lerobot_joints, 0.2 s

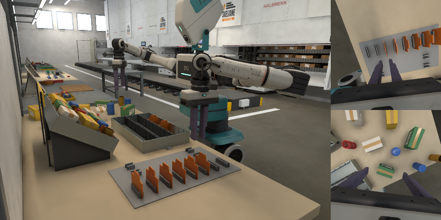R joints 120 68 -100 104 -75 104 -114, 412 -367 1038, 0 0 -100, -50 -87 0, 128. L joints 95 91 -81 124 98 -101 -54, 320 402 965, 0 -1 -100, 100 4 0, 24. Torso joints 330. Base. Camera 747 1058 1259, -40 -88 -25, -91 41 1
{"right_j1.pos": 119.6, "right_j2.pos": 68.3, "right_j3.pos": -100.2, "right_j4.pos": 103.5, "right_j5.pos": -75.3, "right_j6.pos": 104.3, "right_j7.pos": -114.2, "right_grip.pos": 100, "left_j1.pos": 94.9, "left_j2.pos": 90.8, "left_j3.pos": -80.7, "left_j4.pos": 123.9, "left_j5.pos": 98.2, "left_j6.pos": -101.4, "left_j7.pos": -53.9, "left_grip.pos": 19, "t1.pos": 330.2, "forward.pos": 0.0, "left.pos": 0.0, "turn_left.pos": 0.0}

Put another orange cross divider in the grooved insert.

{"right_j1.pos": 119.6, "right_j2.pos": 68.3, "right_j3.pos": -100.2, "right_j4.pos": 103.6, "right_j5.pos": -75.3, "right_j6.pos": 104.4, "right_j7.pos": -114.1, "right_grip.pos": 100, "left_j1.pos": 93.3, "left_j2.pos": 93.1, "left_j3.pos": -80.9, "left_j4.pos": 119.8, "left_j5.pos": 96.1, "left_j6.pos": -100.9, "left_j7.pos": -56.4, "left_grip.pos": 19, "t1.pos": 330.2, "forward.pos": -0.1, "left.pos": 0.0, "turn_left.pos": 0.0}
